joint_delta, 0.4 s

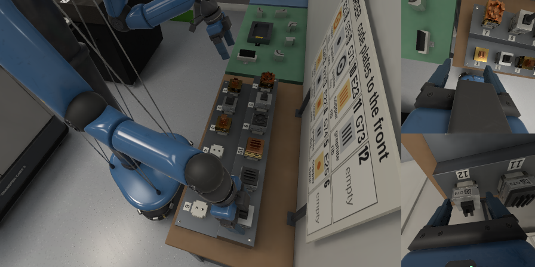R joints 9 19 76 5 -72 -14, 635 -284 99, 40 3 -91, -8 100 0, 80. L joints 13 -14 126 4 -88 -8, 425 281 169, 42 3 -90, 7 -100 0, 80. Torso joints 831. Base. Camera 622 -439 685, -25 50 -83, 93 36 -7

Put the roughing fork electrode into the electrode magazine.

R500504489500506499460 L500500499500500500500 B500500500
